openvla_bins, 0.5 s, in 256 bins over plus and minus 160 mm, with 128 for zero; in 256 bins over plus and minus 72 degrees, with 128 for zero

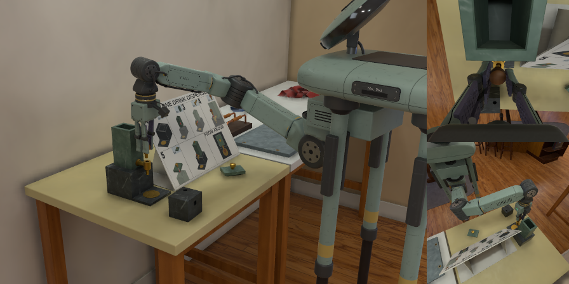R -214 11 1545, -3 93 36, 53 -29 80, 23. Base. Camera 718, 0 -94 -34

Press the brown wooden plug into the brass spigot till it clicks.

129 141 133 128 128 127 29 128 128 128
